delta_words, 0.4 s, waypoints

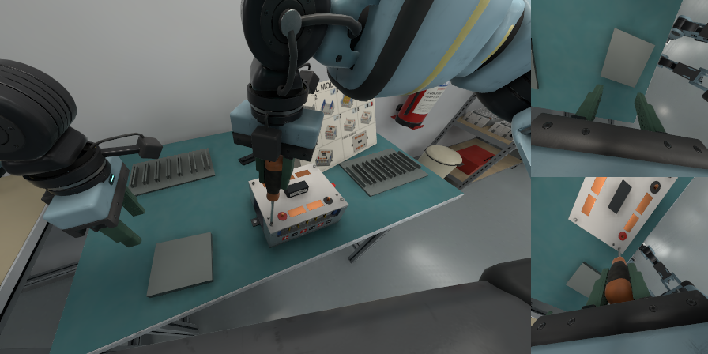R 15 226 209, 1 100 -1, 93 -2 -37, 29. L -232 285 153, 0 100 -1, 35 -1 -94, 52. Base. Head -9 47. Camera 477, 0 73 68, 100 0 0

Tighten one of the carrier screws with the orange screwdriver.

R right 2 down 6 near 2 cw 53 tipright 1 close 29 L up 1 away 1 tipaway 0 B500501500 E501500
